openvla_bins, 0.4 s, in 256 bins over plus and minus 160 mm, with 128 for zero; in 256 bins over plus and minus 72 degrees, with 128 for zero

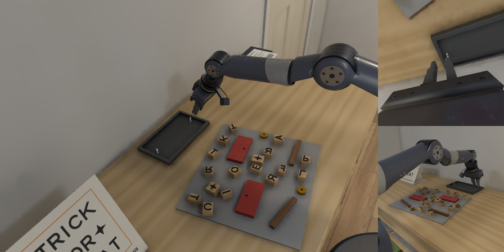R 32 -62 1170, -27 57 78, -58 55 -60, 22. Camera 1553, -7 -77 -63

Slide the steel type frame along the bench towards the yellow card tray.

129 132 130 128 128 128 50
